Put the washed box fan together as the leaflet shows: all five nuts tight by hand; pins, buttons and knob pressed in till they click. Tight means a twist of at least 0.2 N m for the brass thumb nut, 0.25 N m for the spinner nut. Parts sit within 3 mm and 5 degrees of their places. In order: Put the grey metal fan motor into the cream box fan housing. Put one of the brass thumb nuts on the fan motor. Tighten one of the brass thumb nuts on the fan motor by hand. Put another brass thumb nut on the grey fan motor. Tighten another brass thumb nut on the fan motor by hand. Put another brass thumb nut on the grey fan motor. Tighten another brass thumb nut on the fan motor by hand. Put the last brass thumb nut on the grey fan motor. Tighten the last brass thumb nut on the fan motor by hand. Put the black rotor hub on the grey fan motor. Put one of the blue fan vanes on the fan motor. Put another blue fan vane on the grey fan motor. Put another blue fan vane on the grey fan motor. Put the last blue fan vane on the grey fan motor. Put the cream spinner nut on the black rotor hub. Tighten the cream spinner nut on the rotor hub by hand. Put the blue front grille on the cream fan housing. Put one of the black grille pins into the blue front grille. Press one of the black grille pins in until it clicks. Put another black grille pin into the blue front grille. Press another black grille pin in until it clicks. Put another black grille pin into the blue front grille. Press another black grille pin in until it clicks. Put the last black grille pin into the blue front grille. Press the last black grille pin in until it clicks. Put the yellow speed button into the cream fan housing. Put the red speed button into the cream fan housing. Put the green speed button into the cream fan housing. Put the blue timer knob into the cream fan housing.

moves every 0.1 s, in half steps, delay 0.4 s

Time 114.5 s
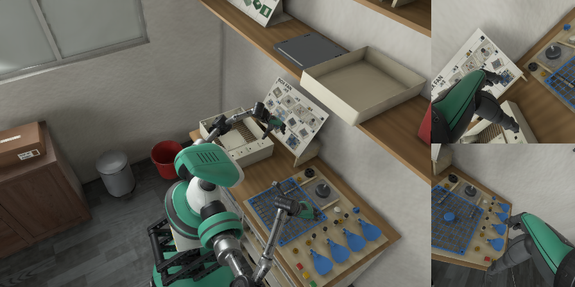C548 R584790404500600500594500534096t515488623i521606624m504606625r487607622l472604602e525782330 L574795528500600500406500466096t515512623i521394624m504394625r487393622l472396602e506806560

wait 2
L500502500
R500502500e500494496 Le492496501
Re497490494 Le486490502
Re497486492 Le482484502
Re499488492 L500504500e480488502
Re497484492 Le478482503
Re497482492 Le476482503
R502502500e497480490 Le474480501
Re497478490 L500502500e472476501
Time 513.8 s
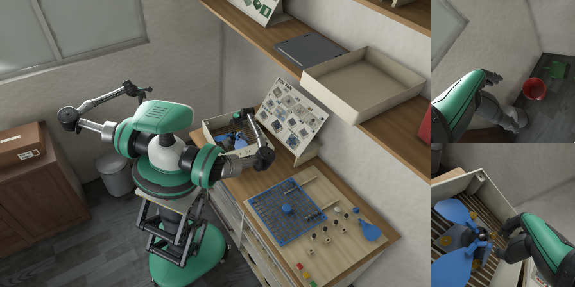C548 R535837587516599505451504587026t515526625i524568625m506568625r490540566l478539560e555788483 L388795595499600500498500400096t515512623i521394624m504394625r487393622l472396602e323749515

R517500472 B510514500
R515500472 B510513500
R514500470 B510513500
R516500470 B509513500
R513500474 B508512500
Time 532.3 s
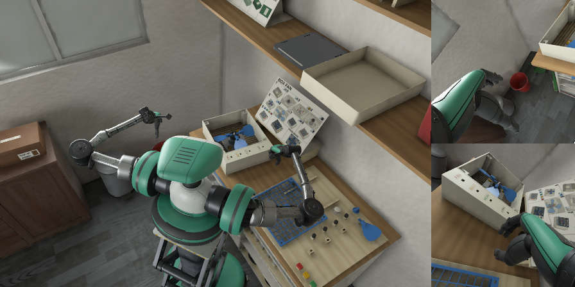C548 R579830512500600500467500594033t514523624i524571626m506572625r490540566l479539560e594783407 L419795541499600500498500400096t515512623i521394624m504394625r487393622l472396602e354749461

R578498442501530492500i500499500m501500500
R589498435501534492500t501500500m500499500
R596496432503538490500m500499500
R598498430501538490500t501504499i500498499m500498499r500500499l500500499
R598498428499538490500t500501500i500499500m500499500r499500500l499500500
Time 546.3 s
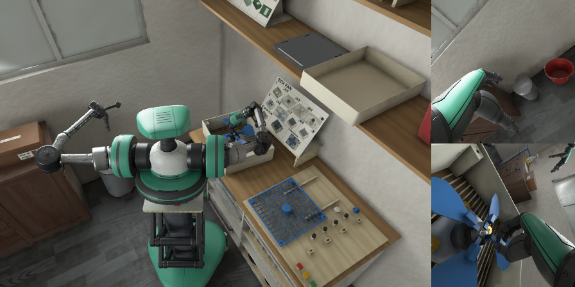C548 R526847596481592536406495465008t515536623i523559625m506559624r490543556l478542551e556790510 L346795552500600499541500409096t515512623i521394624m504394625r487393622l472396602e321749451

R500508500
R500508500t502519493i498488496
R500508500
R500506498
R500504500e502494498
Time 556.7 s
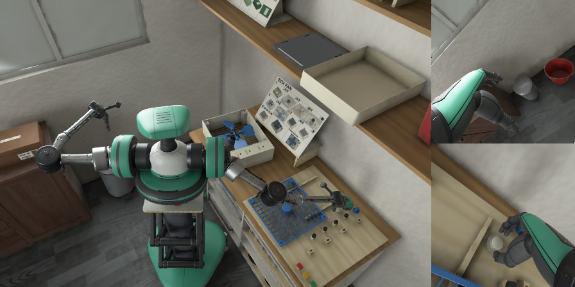C548 R660864456500600500587500549043t515518624i523576625m506576625r490540566l479539560e561792435 L346795552500600499541500409096t515512623i521394624m504394625r487393622l472396602e321749451

hold
hold
Rt500504500i500497500m500497500
Rt500506500i500495500m500495500
Rm500495500
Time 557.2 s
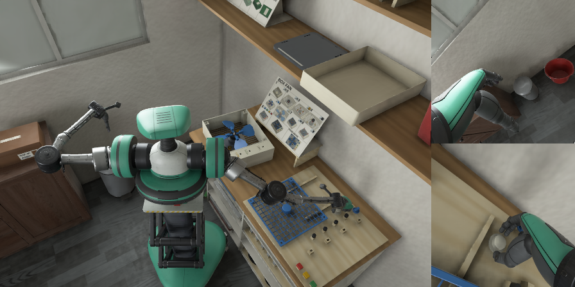C548 R660866456500600500587500549043t515518624i523576625m506576625r490540566l479539560e561792436 L346795552500600499541500409096t515512623i521394624m504394625r487393622l472396602e321749451

Rt500504500i500495500m500495500
Rt500504500i500495500m500495500
Ri500495500m500495500
Rt500499500i500495500m500500499
Rt500503499i500499499m500498499
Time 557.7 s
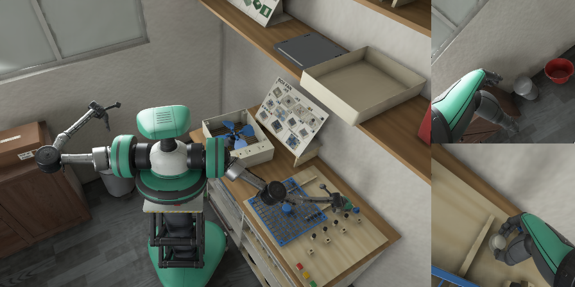C548 R660866456500600500587500549030t515524624i523570625m506570625r490540566l479539560e561792436 L346795552500600499541500409096t515512623i521394624m504394625r487393622l472396602e321749451

Rt501510498i500498499m500496499r500501498l500500498
Rt502515497i499496499m500494499r500500497
Rt501513497i499495499m500494498r500500497l501500497
Rt501512497i499494499m500493498r500500497
Rt500507498i500496499m500495498r500500497l501501497
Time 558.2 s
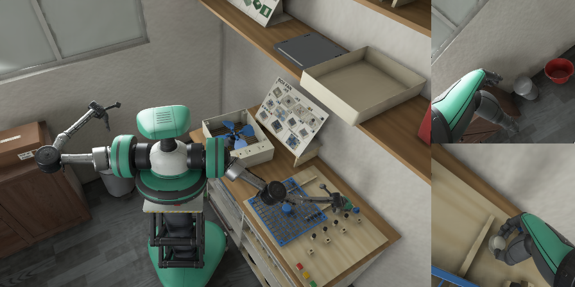C548 R660866456500600500587500549027t515525624i524567625m506568625r490540566l479539559e561792436 L346795552500600499541500409096t515512623i521394624m504394625r487393622l472396602e321749451

R500498500t500505499m500496499r500500497
R500480500t500506499r500501498l500501498
R500456500
R498432502t500505499m500498499
R493416505t500504499i500498500m500498499r499501499
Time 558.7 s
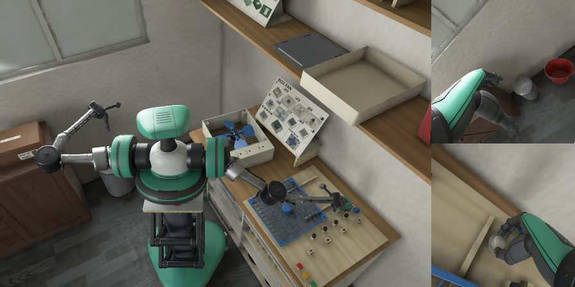C548 R660865456500600500587500549025t515526624i524567625m507567625r490540561l479540555e561792436 L346795552500600499541500409096t515512623i521394624m504394625r487393622l472396602e321749451

R500502500t500499501i500498501m500497501r500499506l500499506
Rt500499502
Rt500500502i500497501m500497502
Rt500503500i500496500m500496500l500500501
Rt500505500i500495500m500495500
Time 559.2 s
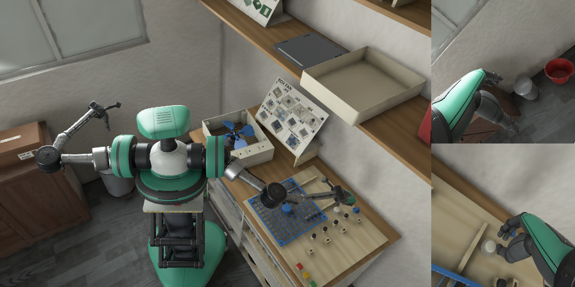C548 R660857455500600500587501549014t515533623i524562625m507561625r490540563l479539557e560787430 L345795552500600499541500409096t515512623i521394624m504394625r487393622l472396602e321749451

Rt500505500i500494500m500494500
Rt500504500i500495500m500495500
Rt500501500i500498500m500499500
Rt500492500i500509500m500510500
Rt500486500i500515500m500516500
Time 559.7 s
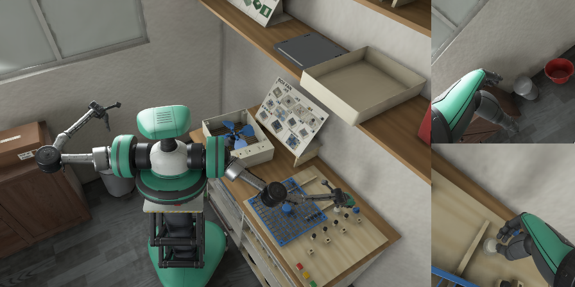C548 R660857456500600500587500549004t515537624i524556626m507555626r490540566l479539560e561788431 L346795552500600499541500409096t515512623i521394624m504394625r487393622l472396602e321749451

Rt500483500i500518500m500518500
Rt500486500i500514500m500514500
hold
hold
hold
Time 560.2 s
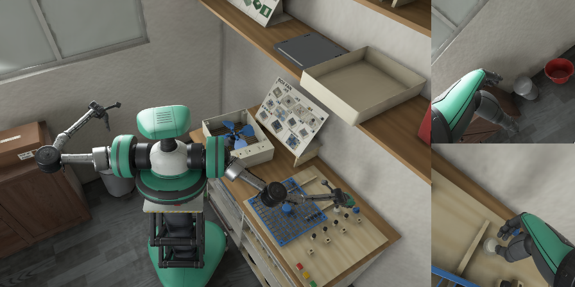C548 R661857456500600500587500549033t515523625i524571626m507571625r490540566l479539560e561788431 L346795552500600499541500409096t515512623i521394624m504394625r487393622l472396602e321749451

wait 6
R500500498
hold
hold
R498518498
R498538498
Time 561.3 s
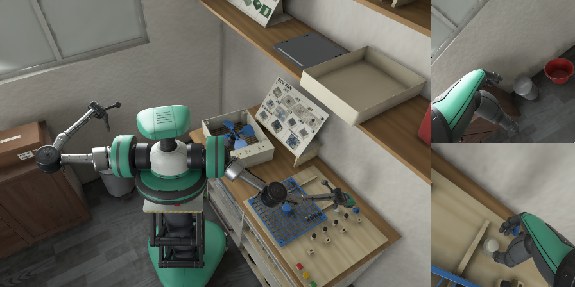C548 R661857456500600500587500549044t515517624i524576626m507577625r490540566l479539560e561788431 L346795552500600499541500409096t515512623i521394624m504394625r487393622l472396602e321749451

R498546498
R500538500
R500522500
hold
hold
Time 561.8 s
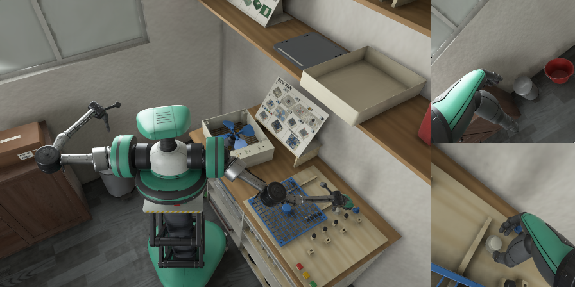C548 R660864455500600500587501549044t515517624i524576626m507577625r490540566l479539560e561791434 L346795552500600499541500409096t515512623i521394624m504394625r487393622l472396602e321749451

hold
Rt500504500i500496500m500497500
Rt500506500i500494500m500495500
Rt500506500i500494500m500495500
R500500500t500505500i500494500m500495500
Rt500504500i500494500m500495500
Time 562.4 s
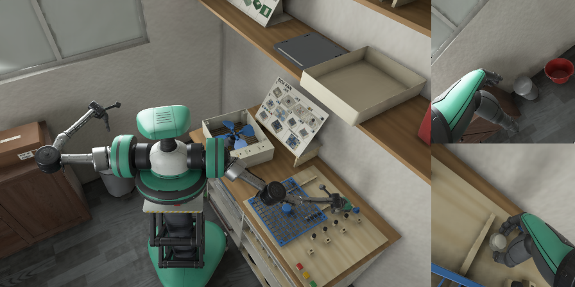C548 R660867455500600500587500549040t515519624i524574626m507575625r490540566l479539560e561793436 L346795552500600499541500409096t515512623i521394624m504394625r487393622l472396602e321749451

Rt500499500i500498500m500495500
Rm500494500
Rt500505499i499496499m500499499
Rt501513497i499493498m500498498r500501498l500500498
Rt501515497i499493498m499497498r500500497l501500497
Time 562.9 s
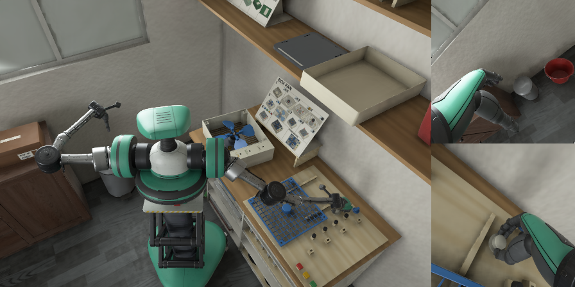C548 R660867455500600500587500549030t515523625i524568626m507568626r490540566l479539560e561793436 L346795552500600499541500409096t515512623i521394624m504394625r487393622l472396602e321749451

hold
Rr500500497l501501497
Ri499492498m500495498r500500497
R500496500r500500497l500500498
R500478500t501513497r500500497l500500498
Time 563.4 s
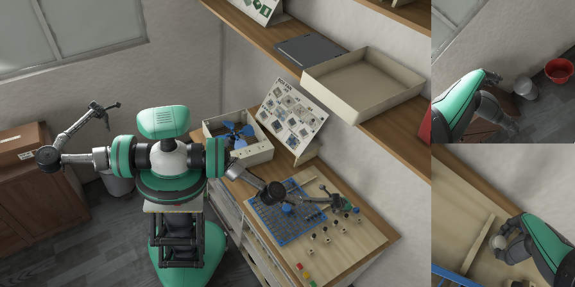C548 R660867455500600500587500549027t515525624i524567626m506567625r491540563l479539557e561793436 L346795552500600499541500409096t515512623i521394624m504394625r487393622l472396602e321749451

R500454500i499491498l500500498
R496430502t501514497r499501498l500501498
R494416503r499501498l500501498
R485410512500498500500t502515496m500494498
R473410525500496500500t502516496i498490497r500501499l500501499
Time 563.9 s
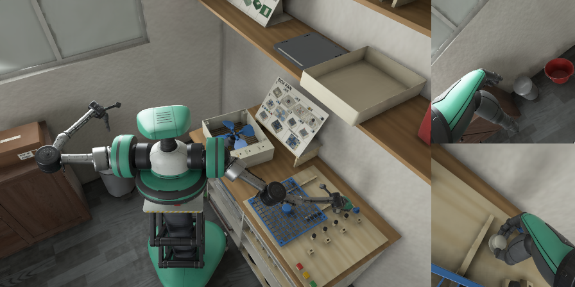C548 R660862455500600500587500549027t515525624i524567626m506567625r491540559l479540553e561791433 L346795552500600499541500409096t515512623i521394624m504394625r487393622l472396602e321749451

R455424546500492500500l500501499
R437440562500490500500r500502499
R423464576500490502500
R416484585500488502500
R412498591500486502500
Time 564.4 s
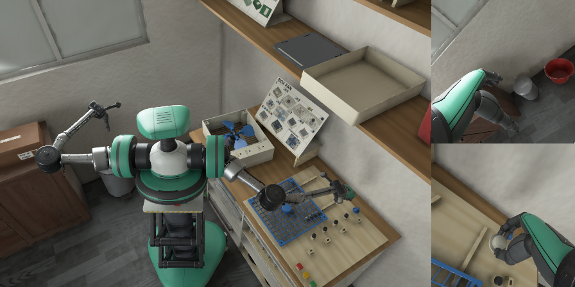C548 R654840461501600500586500551027t515525624i524567626m506567625r490541557l478542551e556779421 L346795552500600499541500409096t515512623i521394624m504394625r487393622l472396602e321749451

R410502591502486502500
R410502591502488502500
R410500591500488502500
R410500591500486500500e507496505
R412500591500486500500e511506511
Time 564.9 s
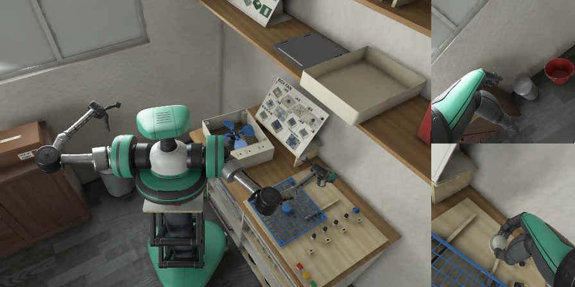C548 R632835483501600500580499561027t515525624i524567626m506567625r490543556l478542551e550773414 L346795552500600499541500409096t515512623i521394624m504394625r487393622l472396602e321749451

R412500591500488502500e518510518
R412500589500488502500
R412500589500486500500
R412500591500486500500e537504542
R412500591500488502500e540512550
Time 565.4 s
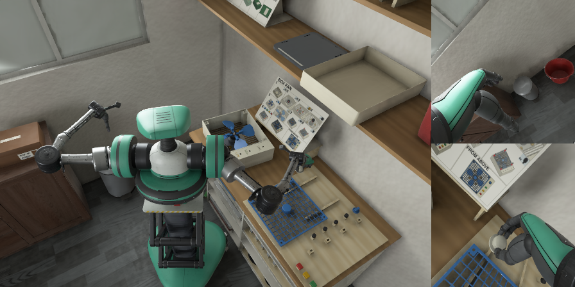C548 R608835507501600500572500569027t515525624i524567626m506567625r490543556l478542551e553772416 L346795552500600499541500409096t515512623i521394624m504394625r487393622l472396602e321749451

R412498591500488502500e545510559
R412498589500486500500e543504571
R410498590502486500500
R410500590502488500500
R410500591500488500500
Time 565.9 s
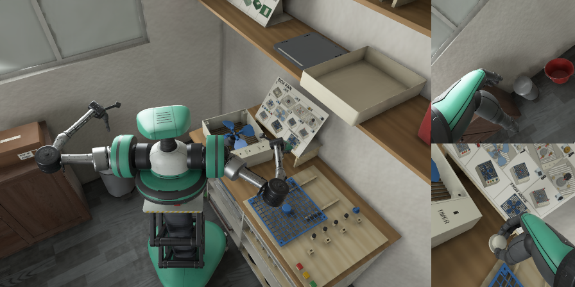C548 R584835531500600500563500577027t515525624i524567626m506567625r490543556l478542551e562774428 L346795552500600499541500409096t515512623i521394624m504394625r487393622l472396602e321749451

R412498591500486500500
R412498591500486502500
R410498591500488502500
R410500590500488500500
R410500590502486500500
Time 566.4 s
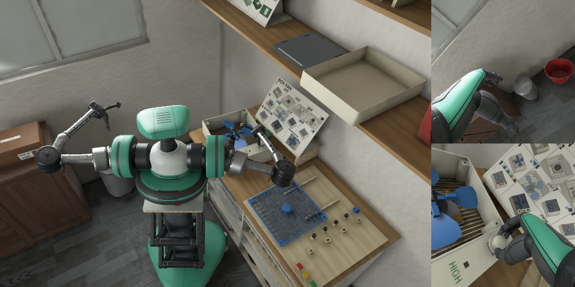C548 R560835556501600500553500585026t515525624i524567626m506567625r490543556l478542551e573771455 L346795552500600499541500409096t515512623i521394624m504394625r487393622l472396602e321749451

R412502587502486500500e475472624
R423518576502490500500
R441534562502492500500
R466546534500494502500
R487542512
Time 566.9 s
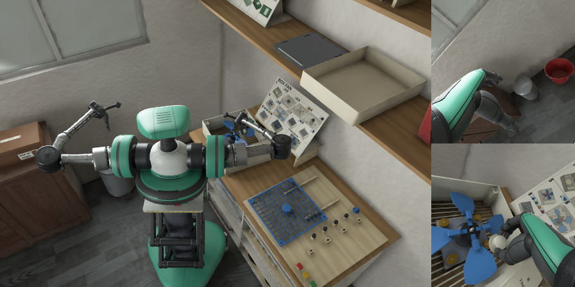C548 R536835580501600500543500590026t515525624i524567626m506567625r490543556l478542551e571764489 L346795552499600499541500409096t515512623i521394624m504394625r487393622l472396602e321749451

R500526500
hold
hold
hold
R502500496
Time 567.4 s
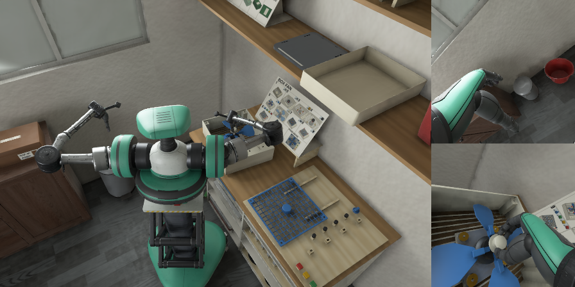C548 R527845588500600500539500592026t515525624i524567626m506567625r490543556l478542551e566764502 L346795552500600499541500409096t515512623i521394624m504394625r487393622l472396602e321749451

R503500494
R503500494
hold
hold
hold
